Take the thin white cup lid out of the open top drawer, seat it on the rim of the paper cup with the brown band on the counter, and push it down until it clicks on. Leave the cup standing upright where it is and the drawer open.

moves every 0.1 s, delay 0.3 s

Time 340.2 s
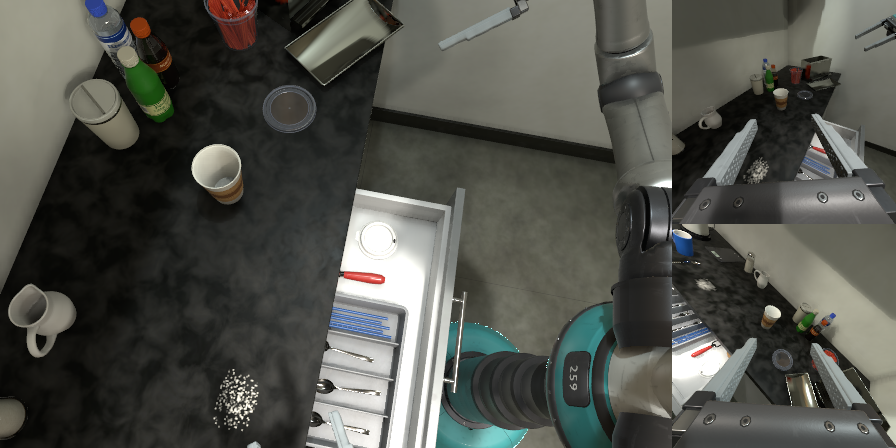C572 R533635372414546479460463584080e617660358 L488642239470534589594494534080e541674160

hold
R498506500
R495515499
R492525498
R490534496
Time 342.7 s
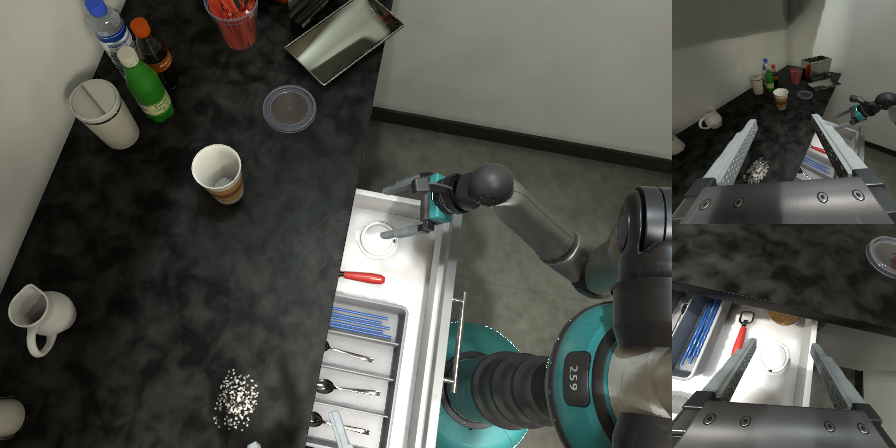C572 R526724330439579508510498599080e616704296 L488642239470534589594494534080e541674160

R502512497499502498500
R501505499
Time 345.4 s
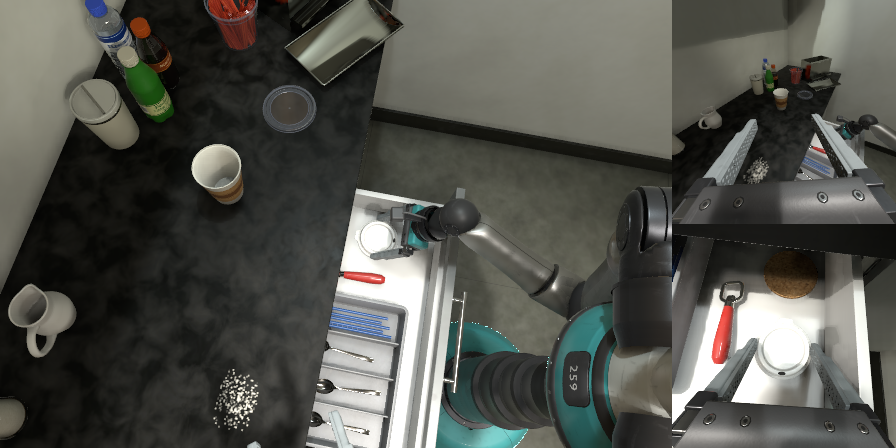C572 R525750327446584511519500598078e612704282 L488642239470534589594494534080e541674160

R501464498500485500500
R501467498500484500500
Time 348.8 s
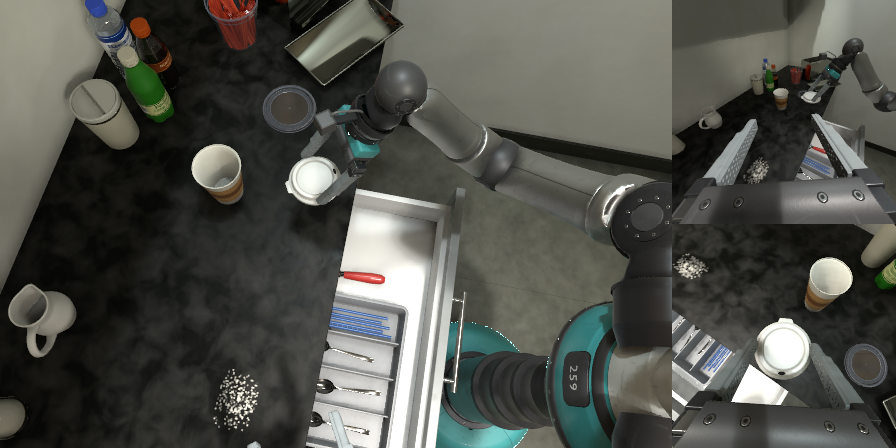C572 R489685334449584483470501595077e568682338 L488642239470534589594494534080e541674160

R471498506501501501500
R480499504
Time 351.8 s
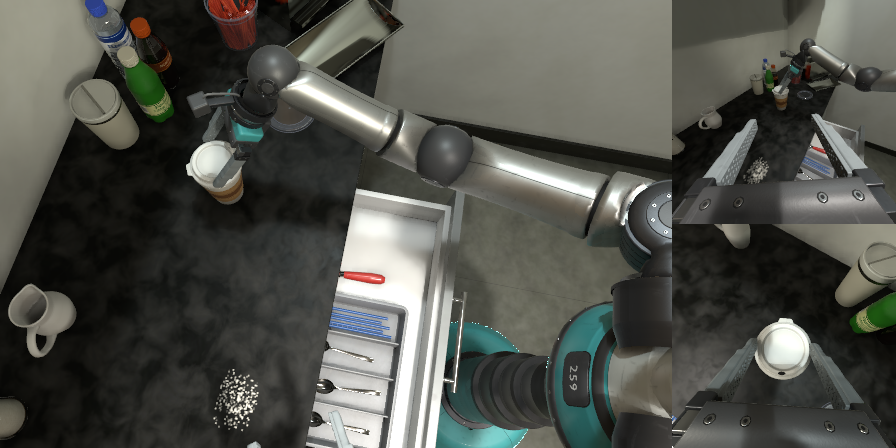C572 R448687341448584485473500596078e541658329 L488642239470534589594494534080e541674160

R500505500
R500506500
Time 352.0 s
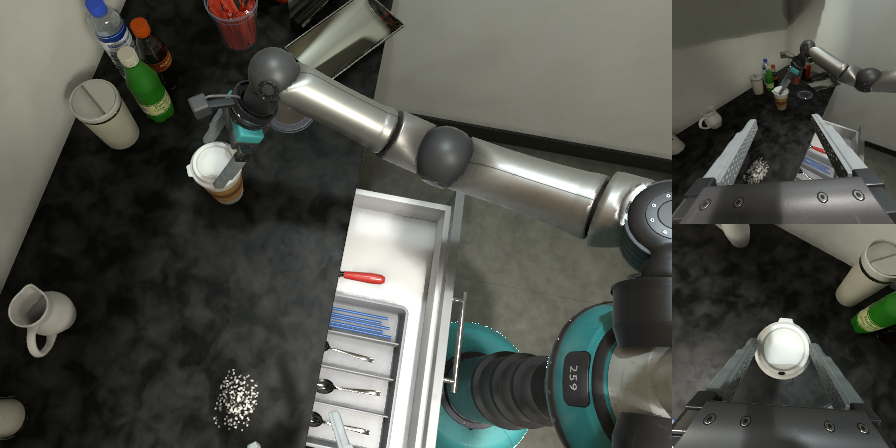C572 R448688341447584485473500596077e541658329 L488642239470534589594494534080e541674160

hold
hold
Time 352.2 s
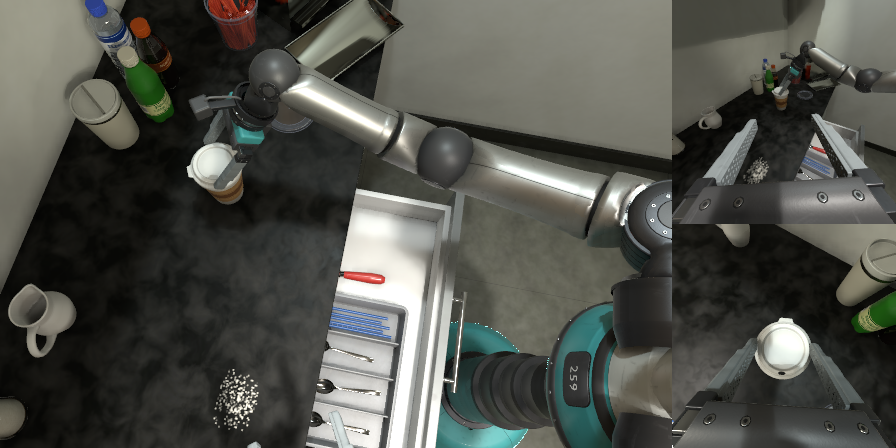C572 R448689341447584485473500596077e541659329 L488642239470534589594494534080e541674160

R501507501
R501508501
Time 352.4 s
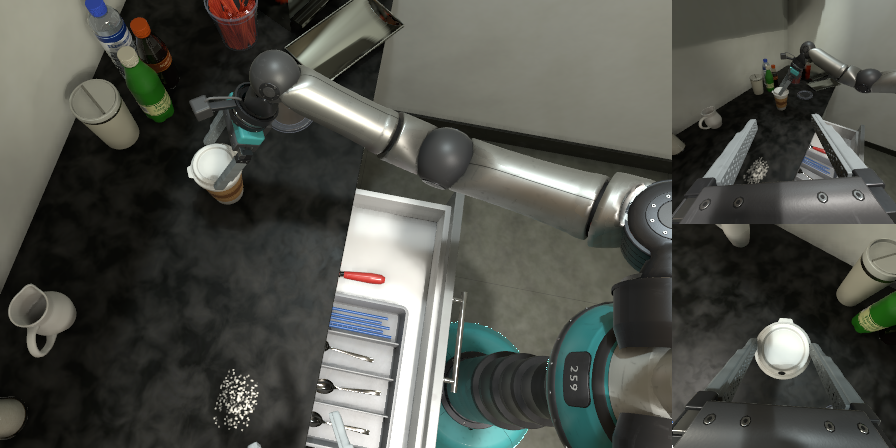C572 R448689341447583485473500596077e541659329 L489642239470534589594494534080e541674160

hold
hold
R501504501
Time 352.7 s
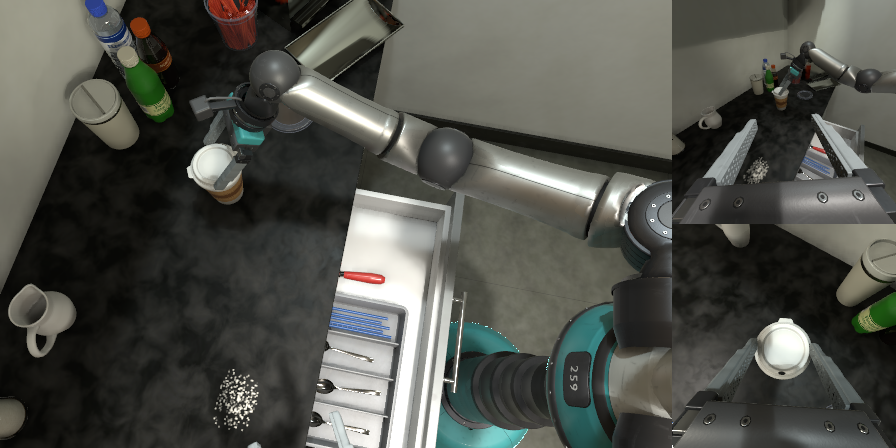C572 R448689341447583485473500596077e541659329 L489642239470534589594494534080e541674160

R501501501
R501498500
R500496500
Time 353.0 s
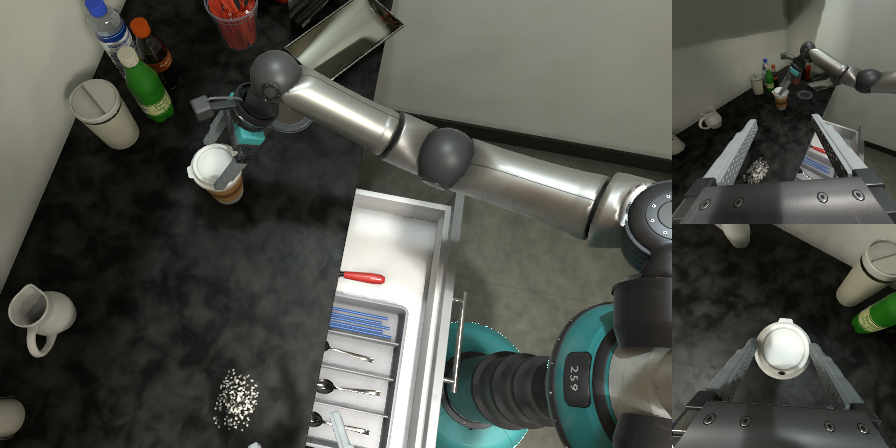C572 R448689341446583485473500596077e541659329 L489642239470534589594494534080e541674160

R499495500
hold
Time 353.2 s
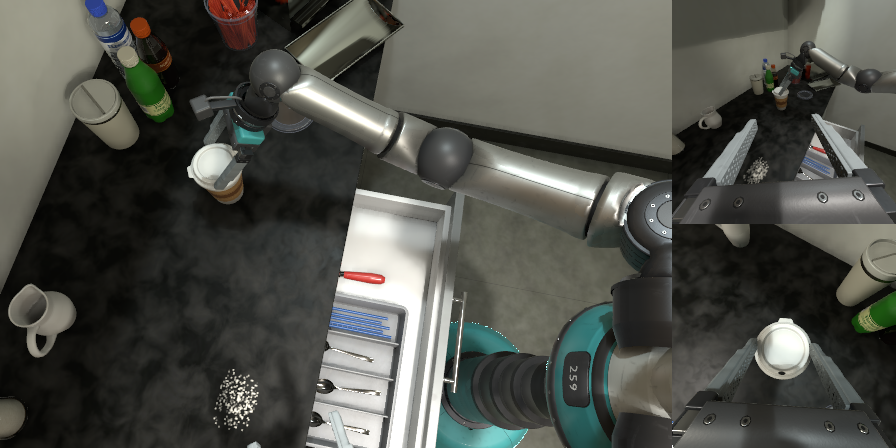C572 R448689341447584485473500596077e541659329 L488642239470534589594494534080e541674160

hold
hold
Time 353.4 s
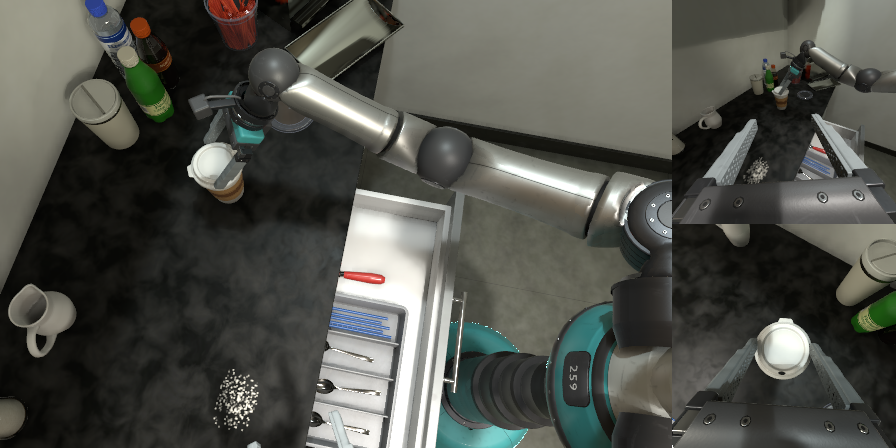C572 R448688341448584485473500596077e541659329 L488642239470534589594494534080e541674160

R500502500
R500504500
R500504500
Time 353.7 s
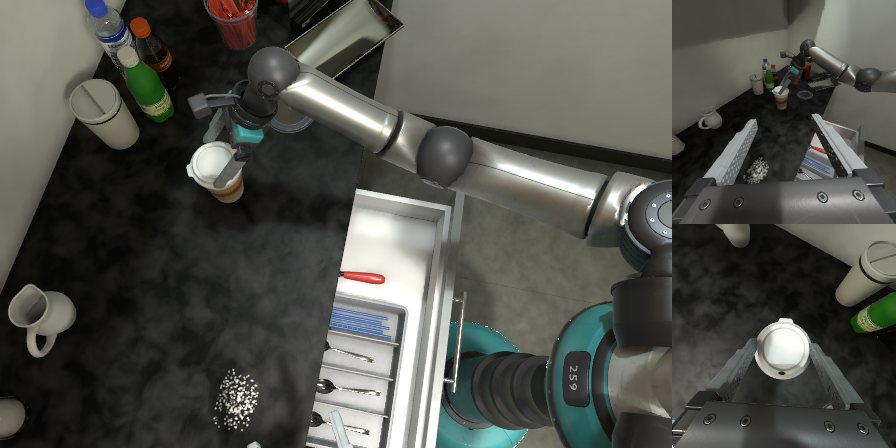C572 R448688341448584485473500596077e541658329 L488642239470534589594494534080e541674160

R500502500500500500514
hold
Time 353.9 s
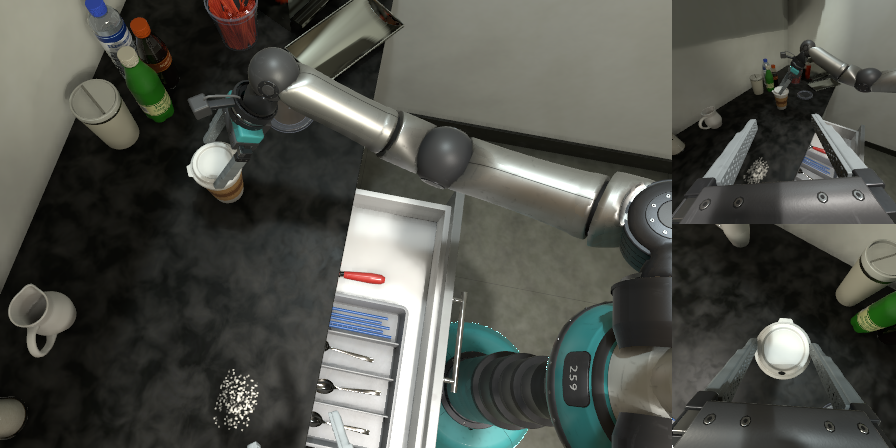C572 R448689341448584485473500596077e541658329 L488642239470534589594494534080e541674160

R500500500
R500496500
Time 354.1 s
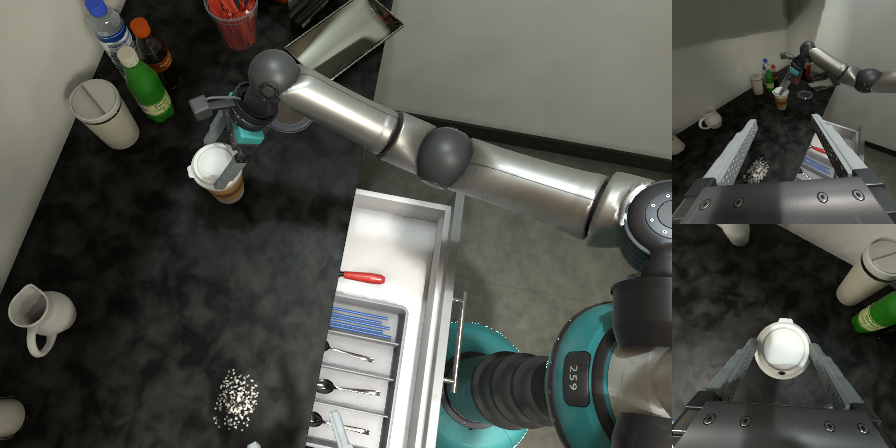C572 R448689341447584485473500596078e541659329 L488642239470534589594494534080e541674160

R501490500
R502482501
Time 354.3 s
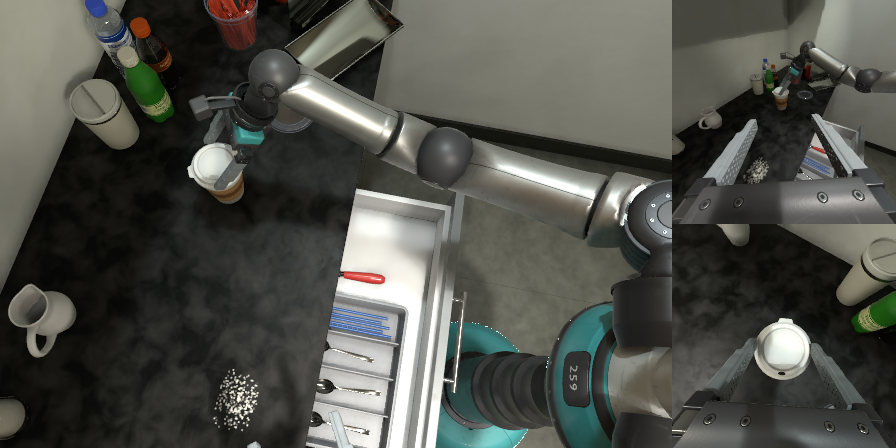C572 R448689341447584485473500596080e541659329 L488642239470534589594494534080e541674160

R505476502
R514472504499500501500
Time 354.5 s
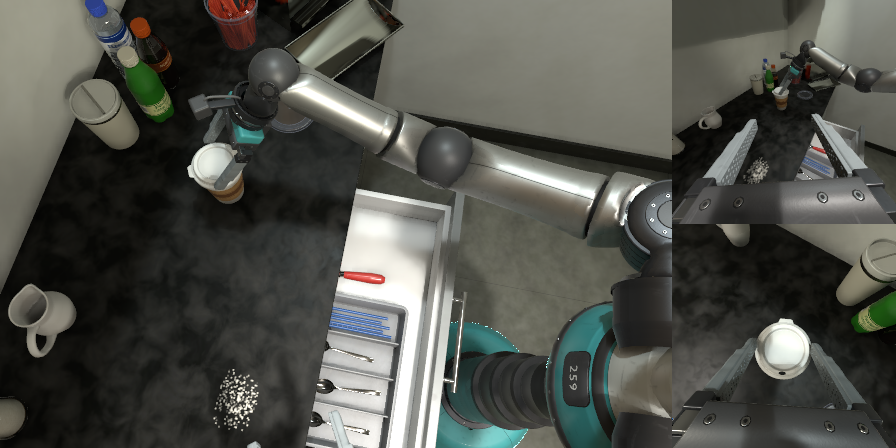C572 R448688341448584485473500596080e541659329 L488642239470534589594494534080e541674160

R523470507499500502500
R527473508499500502500
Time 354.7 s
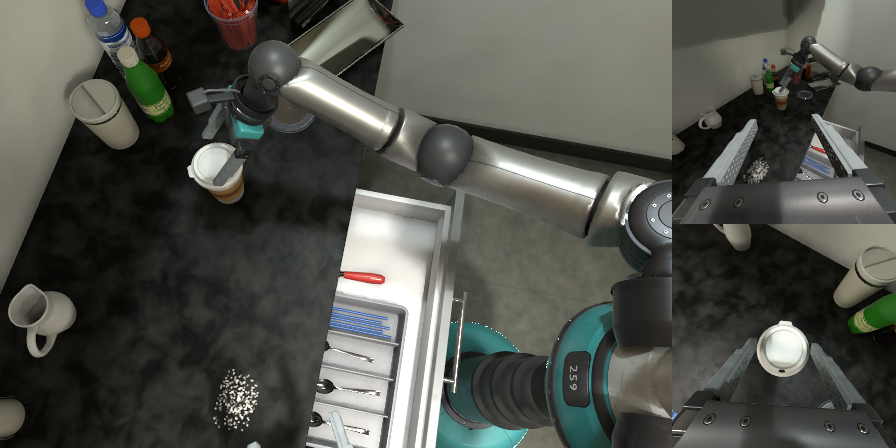C572 R449684342447584485473500596080e541657329 L488642239470534589594494534080e541674160

R526478508499500502500
R522483506499500502500
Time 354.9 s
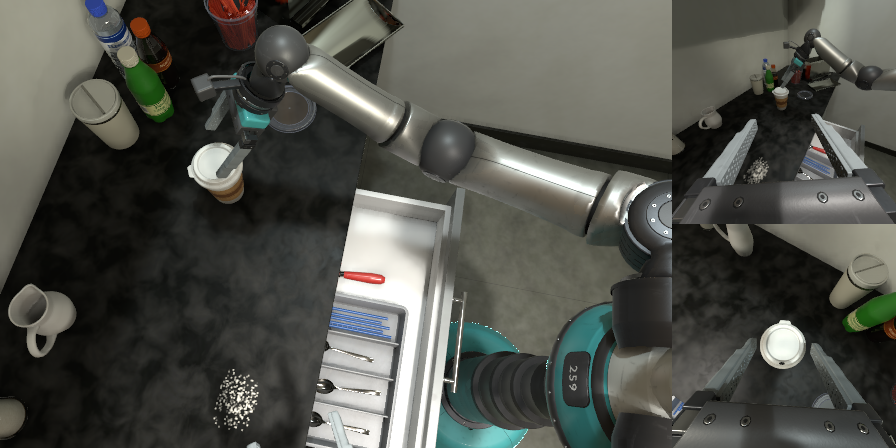C572 R453677343446583485473500596080e541657331 L488642239470534589594494534080e541674160

R517487505
R509494502
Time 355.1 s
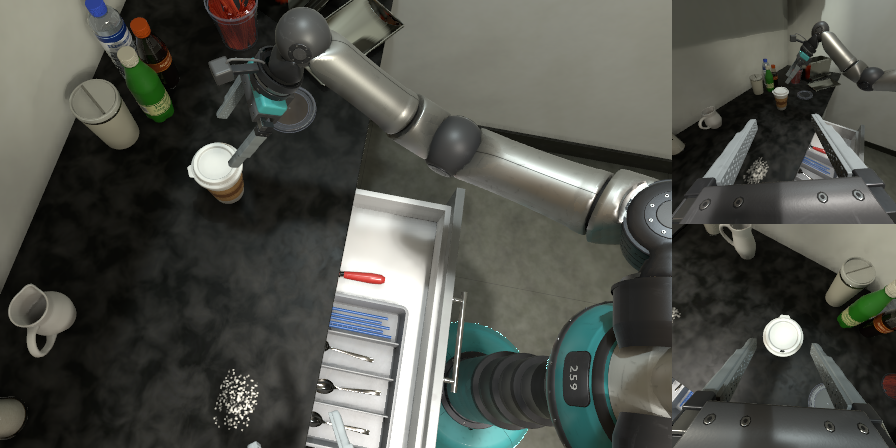C572 R459671344445582485473500596080e544659334 L488642239470534589594494534080e541674160

hold
R500500500
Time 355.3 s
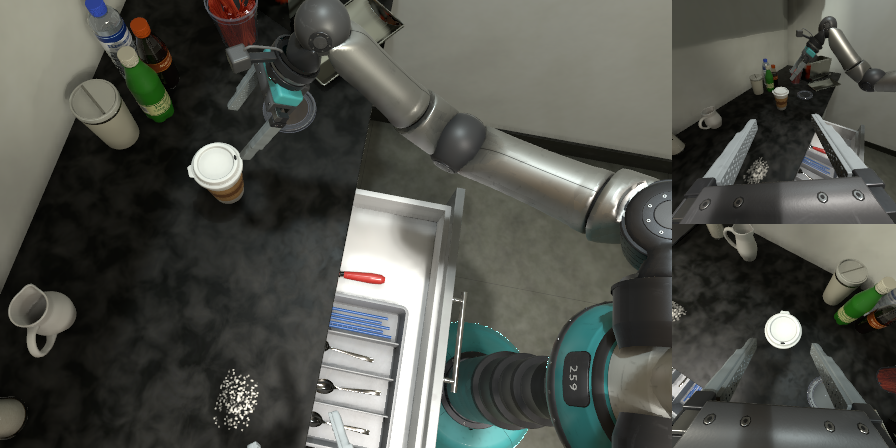C572 R463668346443581485473500596080e547661336 L488642239470534589594494534080e541674160

hold
hold
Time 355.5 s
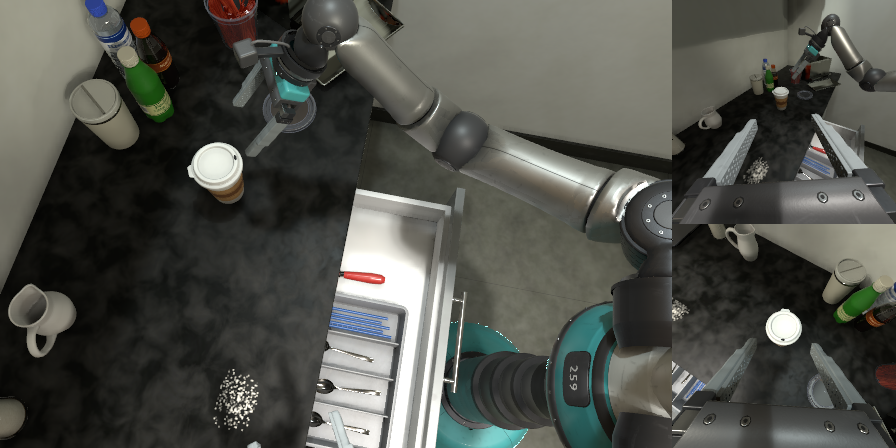C572 R465667346444581484473500596080e548661337 L488642239470534589594494534080e541674160

hold
hold
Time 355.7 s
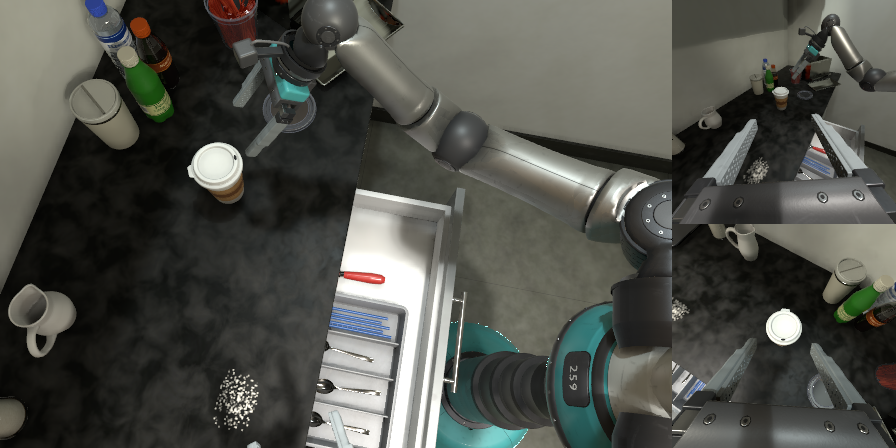C572 R465667346444581484473500596080e548661337 L488642239470534589594494534080e541674160

hold
hold
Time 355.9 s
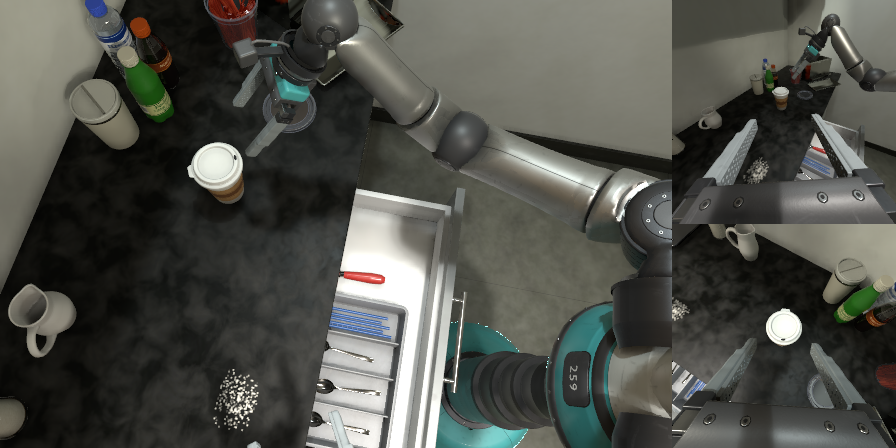C572 R465667346444581484473500596080e548661337 L488642239470534589594494534080e541674160

hold
hold
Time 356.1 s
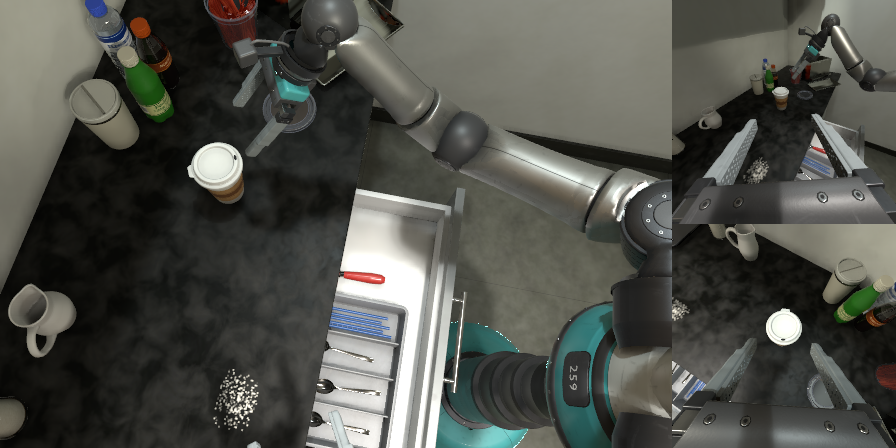C572 R465667346444581484473500596080e548661337 L488642239470534589594494534080e541674160

done
